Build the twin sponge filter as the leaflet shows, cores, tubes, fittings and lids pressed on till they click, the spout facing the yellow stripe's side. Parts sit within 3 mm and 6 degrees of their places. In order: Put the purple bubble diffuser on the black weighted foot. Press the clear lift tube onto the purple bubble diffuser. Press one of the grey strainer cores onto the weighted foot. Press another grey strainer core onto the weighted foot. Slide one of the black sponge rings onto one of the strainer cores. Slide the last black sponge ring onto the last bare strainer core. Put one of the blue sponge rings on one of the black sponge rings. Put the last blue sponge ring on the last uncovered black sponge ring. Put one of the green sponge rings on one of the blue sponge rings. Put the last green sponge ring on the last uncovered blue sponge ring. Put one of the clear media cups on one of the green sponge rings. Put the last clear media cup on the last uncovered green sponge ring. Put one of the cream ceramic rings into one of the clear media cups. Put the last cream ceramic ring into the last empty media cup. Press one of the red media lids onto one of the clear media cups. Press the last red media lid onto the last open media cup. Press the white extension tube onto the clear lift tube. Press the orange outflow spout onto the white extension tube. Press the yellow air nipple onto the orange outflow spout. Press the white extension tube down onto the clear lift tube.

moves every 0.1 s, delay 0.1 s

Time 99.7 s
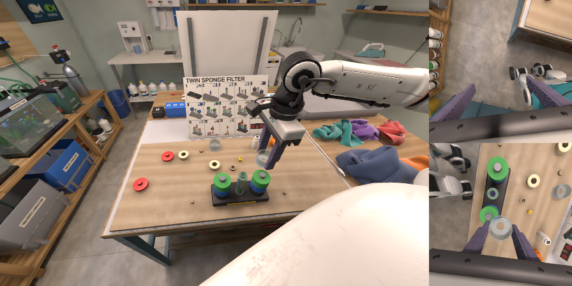C544 R541590323500600501486499599054e614530305 L407563225500600500588500547128e384519158 E471544

R496510482499503500500
R498509492499501500500
hold
hold
hold
R499503500
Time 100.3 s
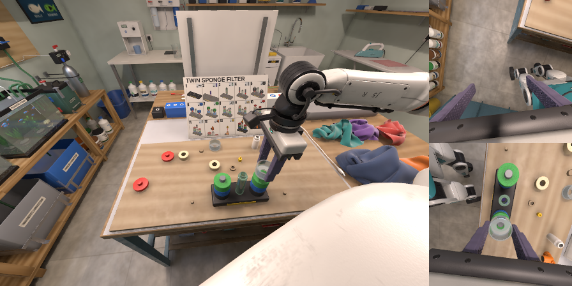C544 R539593316500600500490500600054e613530305 L407563225500600500588500547128e384520158 E471544

R499506500
R500507500
R500506500
R500509500
R500511500
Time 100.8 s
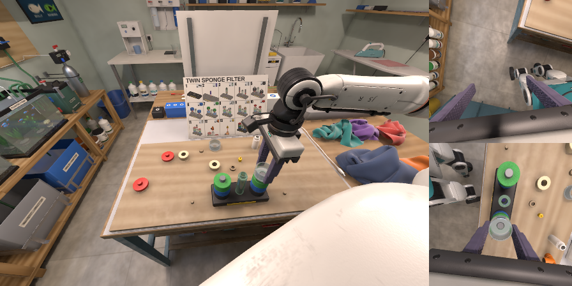C544 R539596316500600500490500600054e613531306 L407563225500600500588500547128e384520158 E471544

R500507500
hold
hold
R500501500500500500520
hold
hold
